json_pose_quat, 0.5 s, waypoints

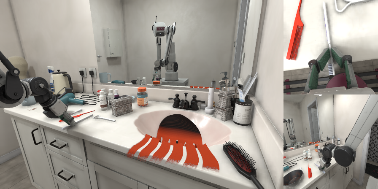R 475 55 14, 50 0 -87, 0 -100 0, 5. Base. Camera 77 -581 325, 84 47 -26, 48 -88 -5
{"arm": {"position": [0.475, 0.055, 0.014], "rotation": [0.000, 0.966, -0.001, 0.258], "gripper": 0.005}, "base": [0.000, 0.000, 0.000]}

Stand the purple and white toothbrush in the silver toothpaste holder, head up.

{"arm": {"position": [0.480, 0.051, 0.072], "rotation": [0.011, 0.965, 0.022, 0.260], "gripper": 0.000}}
